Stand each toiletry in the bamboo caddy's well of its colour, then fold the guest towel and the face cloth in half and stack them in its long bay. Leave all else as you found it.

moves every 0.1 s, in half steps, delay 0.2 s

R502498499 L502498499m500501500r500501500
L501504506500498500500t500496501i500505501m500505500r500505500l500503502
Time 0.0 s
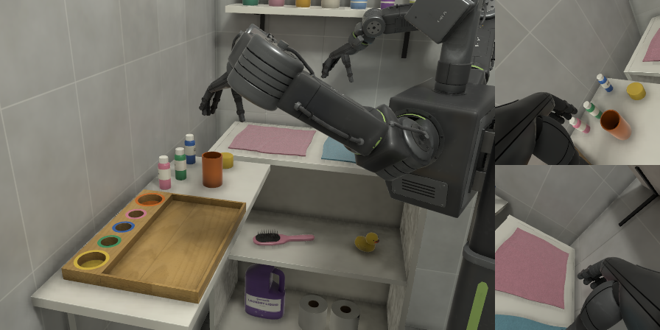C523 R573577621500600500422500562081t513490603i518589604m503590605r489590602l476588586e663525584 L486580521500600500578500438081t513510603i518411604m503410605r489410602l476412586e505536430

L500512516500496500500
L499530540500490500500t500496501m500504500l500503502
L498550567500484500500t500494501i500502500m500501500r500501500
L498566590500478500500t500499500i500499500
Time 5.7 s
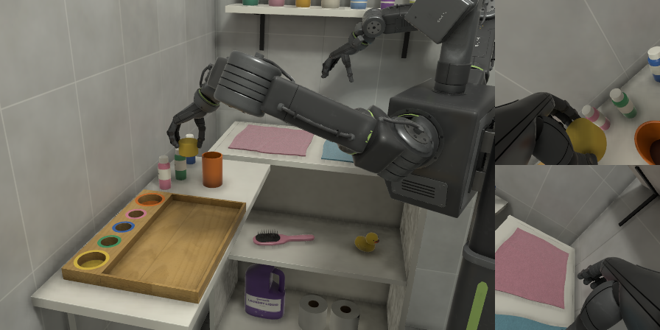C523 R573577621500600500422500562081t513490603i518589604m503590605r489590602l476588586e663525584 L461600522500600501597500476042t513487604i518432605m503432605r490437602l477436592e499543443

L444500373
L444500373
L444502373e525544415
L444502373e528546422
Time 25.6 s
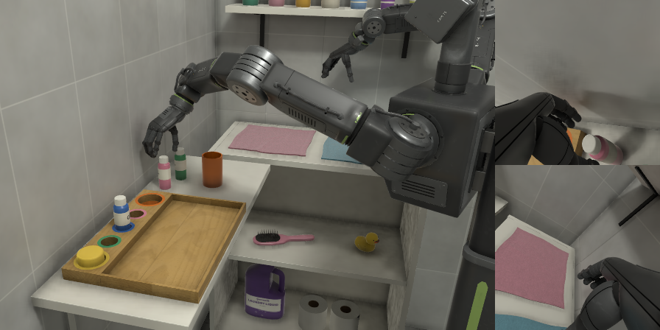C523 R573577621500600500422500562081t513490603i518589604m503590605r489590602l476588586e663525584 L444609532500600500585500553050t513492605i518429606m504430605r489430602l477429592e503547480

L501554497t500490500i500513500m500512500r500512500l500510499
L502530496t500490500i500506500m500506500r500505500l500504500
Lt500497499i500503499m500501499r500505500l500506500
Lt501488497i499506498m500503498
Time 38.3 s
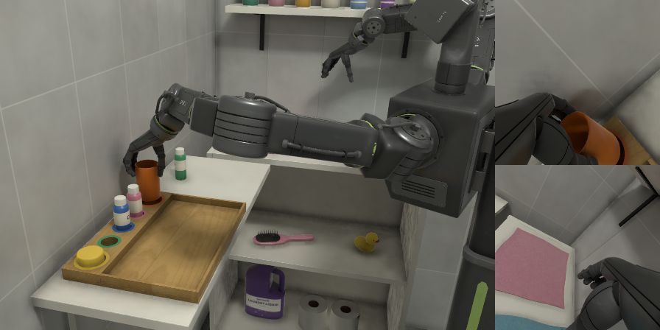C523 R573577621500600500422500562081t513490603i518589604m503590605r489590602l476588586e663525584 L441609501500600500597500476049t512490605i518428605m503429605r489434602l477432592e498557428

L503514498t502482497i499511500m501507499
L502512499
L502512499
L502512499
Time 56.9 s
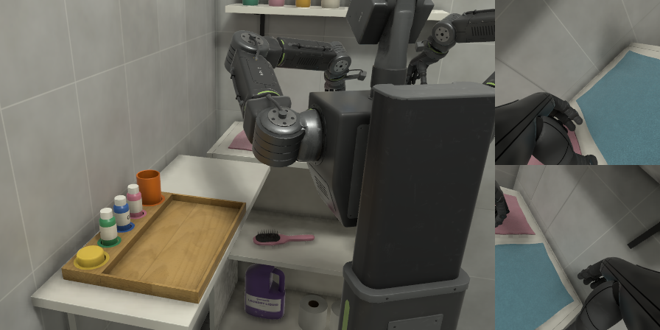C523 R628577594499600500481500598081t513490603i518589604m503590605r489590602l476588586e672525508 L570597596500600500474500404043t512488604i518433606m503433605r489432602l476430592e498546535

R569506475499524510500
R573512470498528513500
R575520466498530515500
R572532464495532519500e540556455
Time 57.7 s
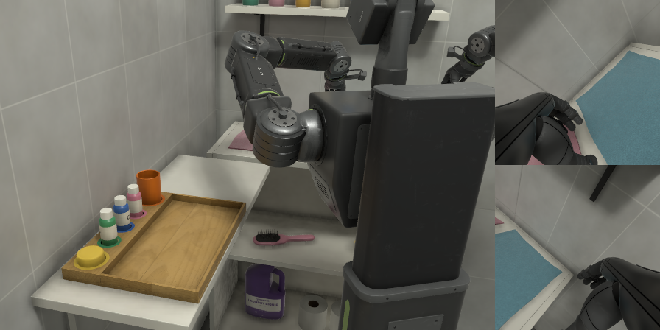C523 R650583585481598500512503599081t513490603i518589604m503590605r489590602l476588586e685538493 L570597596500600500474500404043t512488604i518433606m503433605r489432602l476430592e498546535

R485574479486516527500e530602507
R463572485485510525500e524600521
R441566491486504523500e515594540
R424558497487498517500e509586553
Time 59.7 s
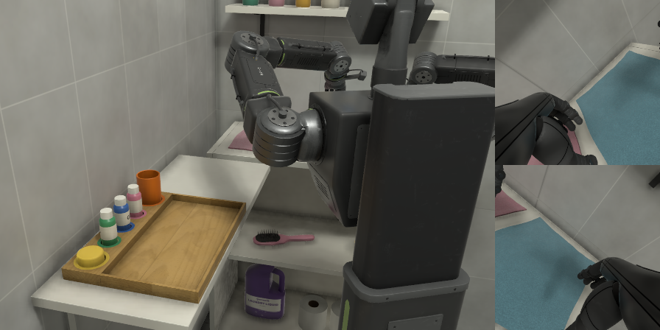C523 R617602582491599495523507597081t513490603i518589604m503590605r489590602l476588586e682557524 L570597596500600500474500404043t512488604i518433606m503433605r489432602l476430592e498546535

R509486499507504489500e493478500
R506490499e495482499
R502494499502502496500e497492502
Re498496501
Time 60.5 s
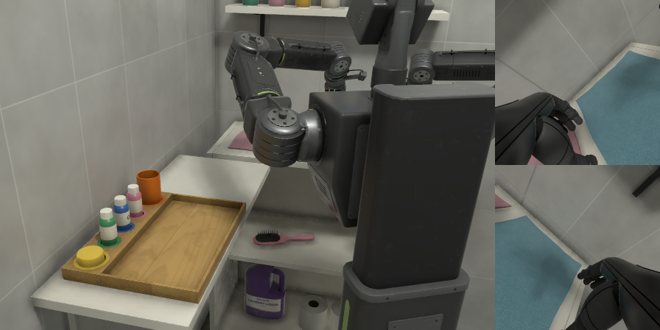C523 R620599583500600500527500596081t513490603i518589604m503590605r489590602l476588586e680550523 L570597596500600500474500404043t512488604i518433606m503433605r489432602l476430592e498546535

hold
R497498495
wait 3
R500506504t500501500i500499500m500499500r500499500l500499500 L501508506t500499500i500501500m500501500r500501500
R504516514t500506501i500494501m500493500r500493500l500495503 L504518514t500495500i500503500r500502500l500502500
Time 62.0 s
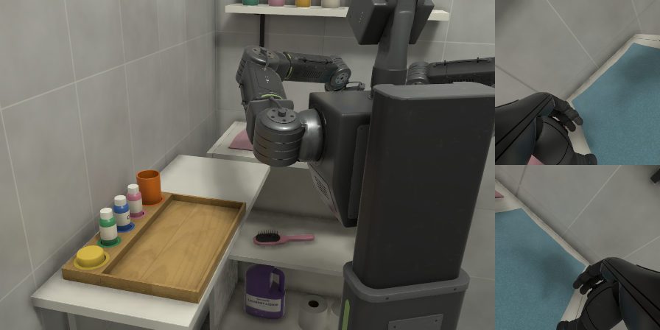C523 R623610593500600499527500596047t513511605i518570606m503571605r490569602l477572592e679552527 L573609607500600499473499404040t512487604i518434606m503434605r489434602l476432592e505555539

R510546536t499495500i500501500m500498500e496534521 L510550536e532572511
R510548532502498499500i500501500e495534519 L508554533e533570508
R508552525t500494501e494536520 L507558526e534568503
R507554519e496534516 L505558520e529566501
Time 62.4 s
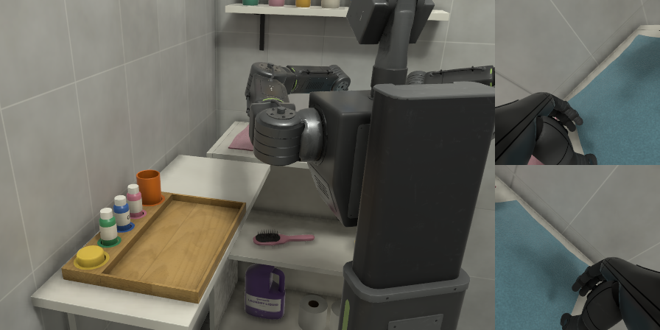C523 R625618600500600499527501596035t513518604i518564605m503566605r490567602l477568592e678557531 L575618614500600499473499404040t512487604i518434606m503434605r489434602l476432592e510565542

R504552511501500502500e495530515 L503554512e521560499
R501546506e496526512 L500548504
R498534501e498524508 L497536499
R498524497e499520505 L498524497
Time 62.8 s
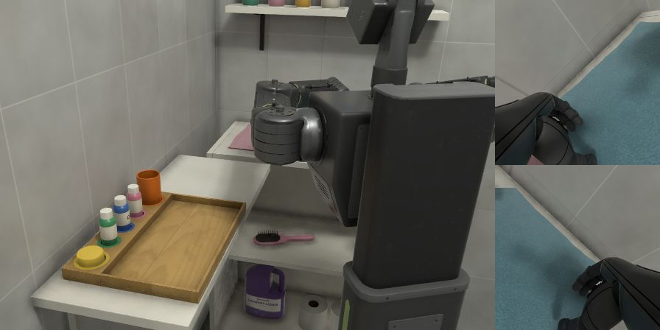C523 R627628604500600499527500596040t513513604i518565605m503566605r490567602l477568592e677563534 L576627618500600500473500404040t512487604i518434606m503434605r489434602l476432592e515576542

L498512497
hold
hold
R499502498t500499500 Lm501501500
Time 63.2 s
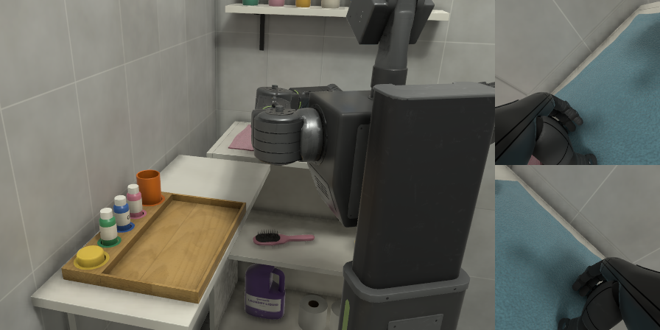C523 R626631604500600500526500596040t513514604i518566605m503566605r490567602l477568592e677566534 L576631618500600500473500404040t512487604i518434606m503434605r489434602l476432592e516580542

Li499501500
Rt500503500i500497500m500498500r500497500l500497500 Lt500498501i499503500m500503500r500503500l500501500
Rt500505500i500495500m500496500r500495500l500495500 Lt500495500i500505500m500505500r500505500l500503500
R499504498r500495500l500495500 L498504497i500505500m500505500r500505500
Rt500504500i500495500m500496500r500495500l500495500 Lt501495500i500506500m500505500r500506500l500503500
Rt500504500i500495500m500496501r500495500l500495500 Lt500496500i500506500m500505500r500506500l500503500
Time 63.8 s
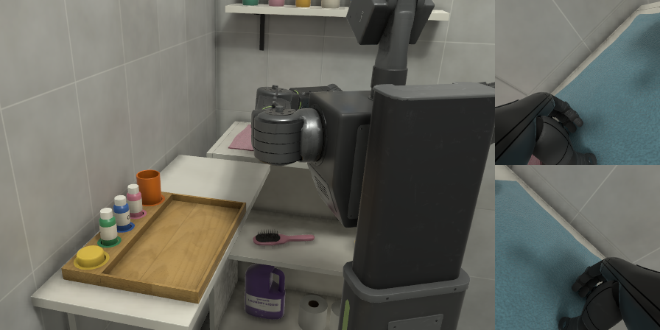C523 R626632604500600500527500596035t513516604i518563605m503564605r490563602l477564592e677566534 L576631618500600500473500404035t512485605i518437606m503437605r489438602l476434592e516580542

Rt500504500i500495500m500496501r500495500l500495500 L497504499t500496500i500506500m500505500r500506500l501503500
Rt500505500i500495500m500496500r500495500l500495500 Lt500495500i500506500m500505500r500506500l501504500
Rt500505500i500495500m500495500r500494500l500495500 Lt500495500i500506500m500505500r500506500
R499506498t500505500i500495500m500495500r500494500l500495500 Lt500495500i500507500m500505500r500506500l500504500
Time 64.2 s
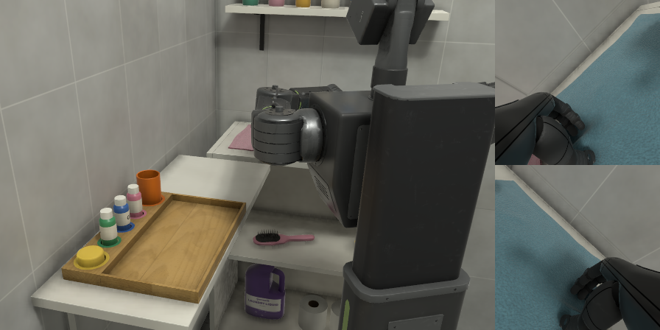C523 R626632604500600500527500596028t513518605i518558605m503559605r490557602l477558592e677566534 L576631618500600500473500404026t512482605i518443606m503443605r489445602l477437592e516580542

Rt500506500i500494500m500495500r500494500l500495500 Lt500494500i500507500m500505500r500506500l500504500
Rt500506500i500494500m500495500r500494500l500495500 Lt500494500i500507499m500505500r500506500l500504500
Rt500507500i500494500m500495500r500494500l500495500 Lt500494500i500508499m500505500r500506500l500505500
R502504499t500507499i500493499m500495500r500494500l500495500 Lt500494499i500507499m500505500r500506499l500506500
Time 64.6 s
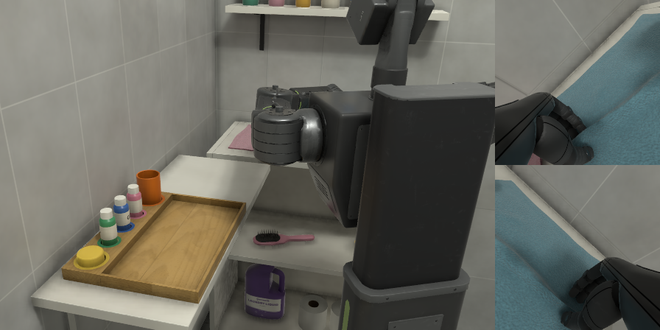C523 R626631604500600500527500596018t512522605i518553606m504553605r490550602l477552592e677566534 L576631618500600500473500404015t513477605i518450606m503449605r489452603l477442592e516580542

Rt500508499i500493499m500495500r500494500l500495500 Lt500493499i500506499m500505500r500507499l500506499
Rt500508499i500494500m500495500r500494500l500495500 Lt500493499i500506499m500505500l500506499
Rt500505499i500495500m500495500r500495499l500495500 Lt500498500m500505500l500506500
R499506498t500502499i500494499m500495500l500495500 Li500505499m500505500
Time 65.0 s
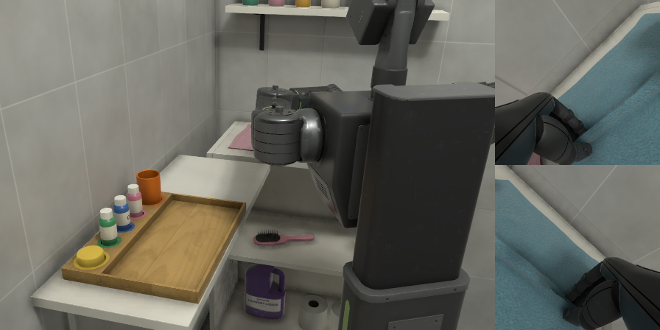C523 R626631604500600500526500596008t513526605i518546605m504548605r489543603l477547592e677566534 L576631618500600500473500404006t513474605i518456606m503454605r489459602l477449592e516580542

R499506498i500493498m500495500 Li499501499m500506499l501505500
Ri500498499m500494500r500499500 Lt500491498i499504499m500501499l501507500
Rm500494500 Lt501485496i499506497m500502498
R498504497t500509498i499496499m500499499 L498504497t501480494i499509497m501503498
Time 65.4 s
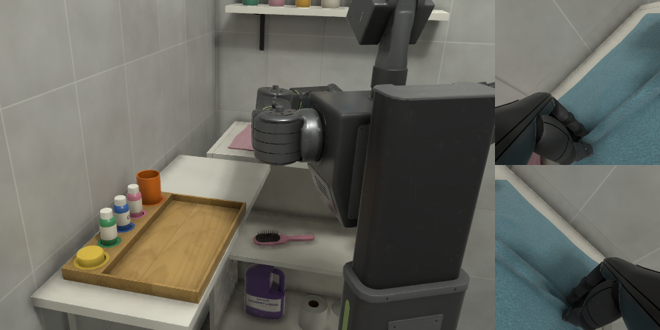C523 R626631604500600500527500596005t513525605i518542605m503543606r489539602l476540592e677566534 L576631618500600500473500404003t513475605i518458605m503459606r489461602l477456592e516580542

Rt501515496i499494497m500499498
Rt501520494i499492496m500498497 Lt501482494
Ri499491496m500496498
hold
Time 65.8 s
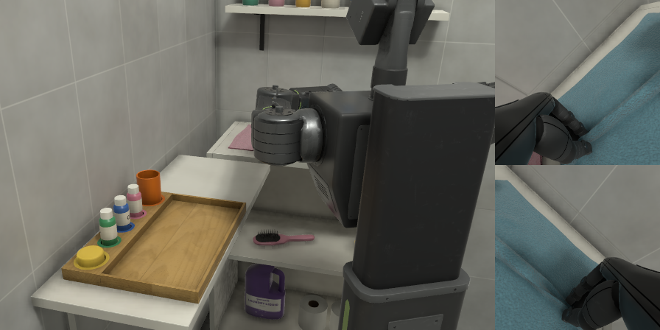C523 R626631604500600500526500596004t513525605i518541605m503542605r489538602l477540592e677566534 L576631618500600500473500404002t513472605i518457606m504458605r489461602l477460592e516580542

R499504498
hold
Rt501518494
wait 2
R499492498 L499490498
R499474498 L499472498
R499440498 L499440498
R498406497 L497406495
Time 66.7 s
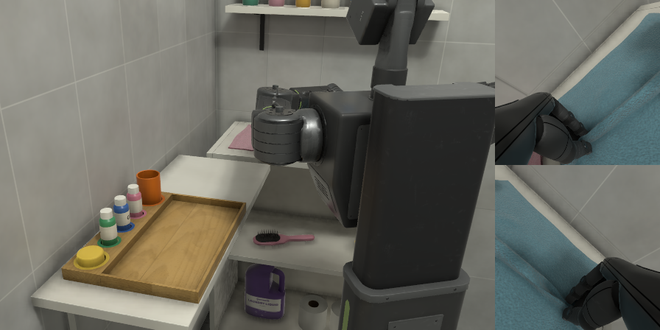C523 R626631604500600500526500596003t513526605i519542605m503542605r489538602l477540592e677566534 L576631618500600500473500404002t513472605i518457606m504458606r489461602l477461592e516580542

R499382494e505466485 L497380495
R497370495 L497370495
R498366497 L497368495
R493370497e490446495 L494370494e512432493
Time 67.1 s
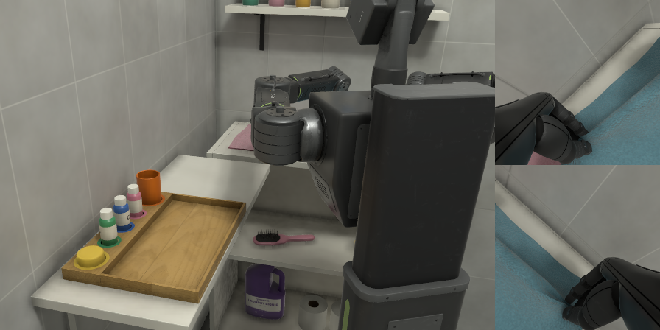C523 R626618604500600500527500596003t513527605i519542605m503542605r489538602l477540592e678563532 L576618618500600500474500404002t513472605i518457606m504458606r489461602l477461592e515573542

R480384491499498498500e482434497 L481384484500498500500e492432491
R465402484499494498500e477432500 L463402473500496500500e465430488
R447432478499488498500e473438502 L439434457500488500500e431444486
R433456478500482500500e472448508 L423458446500482500500e410454482
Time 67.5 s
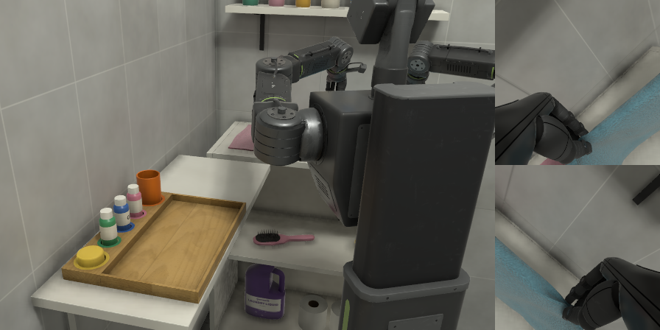C523 R625594603500600500526500597003t513527605i519542605m503542605r489538602l477540592e677555530 L575594617500600500474500403002t513472605i518457606m504458606r489461602l477461592e515562541

R424478476500480500500e471462513 L413482438500480500500e400456474
R419490474500478500500e469472519 L411492434497480499500e401460468
R417498471500480500500e469476521 L410500433497480499500e405462462
R416500469500478500500e465476523 L410500433497478499500e414456454
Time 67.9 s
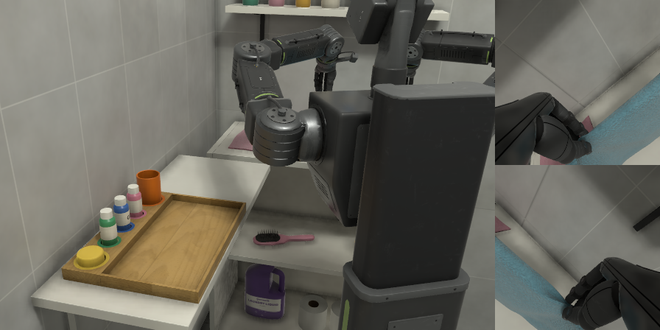C523 R614587599500600500516500599003t514527605i519542605m503542605r489538602l477540592e673545531 L562587608500600501483501401002t513472605i518457606m504458606r489461602l477461592e501552538

R414500470500478500500 L409500431498478501500e421446447
R414498470501478502500 L409500431498478501500e426452444
R412498471501480502500 L409502431498478501500e426466444
R412498471501480502500 L410502433497480499500e432470441
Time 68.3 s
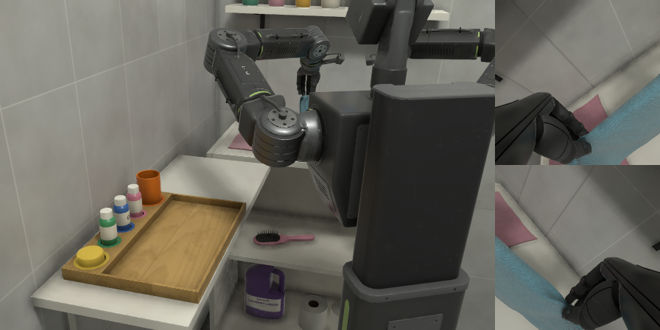C523 R600587595501600500504500600003t514527605i519542605m503542605r489538602l477540592e667541535 L548587597500600501496501400002t512472605i518457606m504458606r489461602l477461592e485544530

R410500470498480501500 L410502433497480499500e436470436
R410498470498478501500 L410500433497478499500e438474432
R409500469500478500500 L411500430498478501500e443474429
R409498469500478500500 L412500432498478501500e444478426
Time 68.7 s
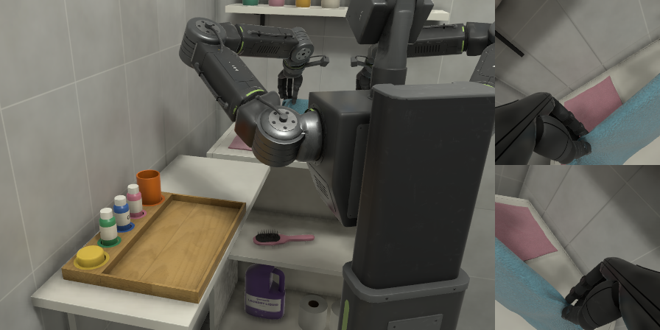C523 R584587590500600500492500600003t515527605i519542605m503542605r489538602l477540592e659536539 L532587586501600501508501400002t512472605i518457606m504458606r489461602l477461592e473538519

R407498470501478502500 L414500431498478501500e447482424
R407498470501478502500 L414502431498478501500e451484420
R408500471501478502500 L415502432498478501500e452494421
R412500471500480500500 L419502435497480499500e453506426
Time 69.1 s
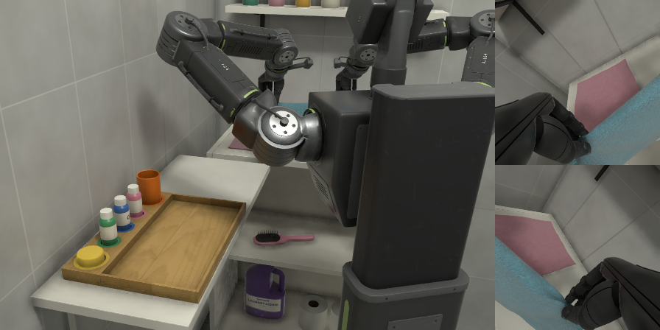C523 R569587585500600500479500598003t515527605i519542605m503542605r489538602l477540592e649532543 L518587574500600501521501402002t512472605i518457606m504458606r489461602l477461592e463534506

R429498475498484501500 L435500446497484499500
R446498481498488501500 L452500459498488501500
R470498490 L474500476
R490500495501496502500 L491500489498496501500
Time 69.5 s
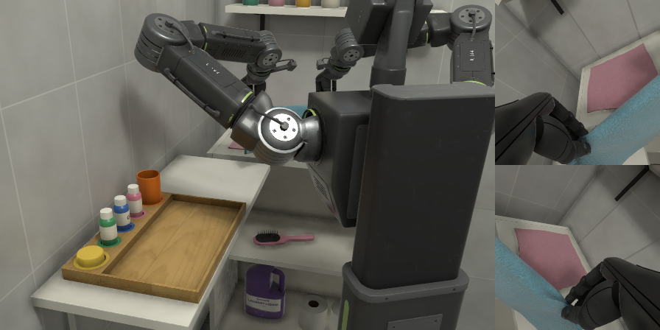C523 R554587580501600500468501595002t515527605i519542605m503542605r489538602l477540592e637530547 L505587564501600501531501405002t511472605i518457606m504457606r489461602l477461592e454534493

hold
hold
hold
R502498499
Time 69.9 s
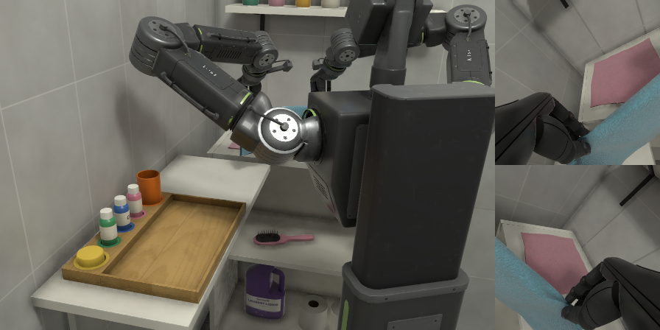C523 R551587579500600500466500594002t515527605i519542605m503542605r489538602l477540592e634530548 L502587562501600500534500406002t511472605i518457606m504457606r489461602l477461592e452535489

hold
hold
L503500498
hold
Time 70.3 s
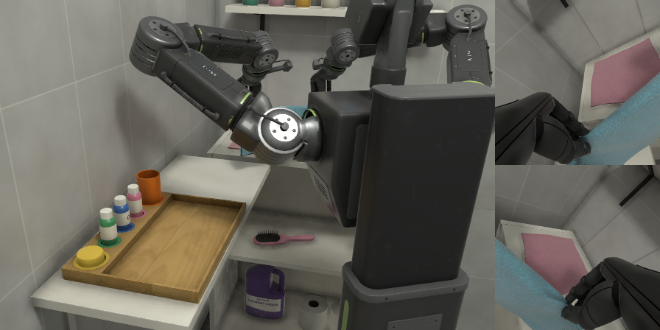C523 R551587579500600500466500594002t515527605i519542605m503542605r489538602l477540592e635530548 L502587562501600500534500406002t511472605i518457606m504457606r489461602l477461592e452535490

hold
L502498499
hold
hold
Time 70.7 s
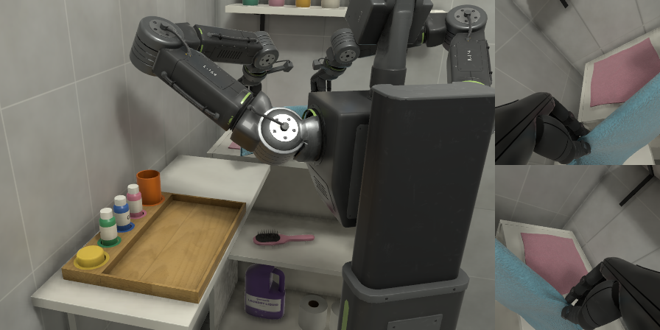C523 R551587579500600500466500594002t515527605i519542605m503542605r489538602l477540592e635530548 L502587562500600500534500406002t511472605i518457606m504457606r489461602l477461592e452535490

hold
hold
B498500506
B495500516
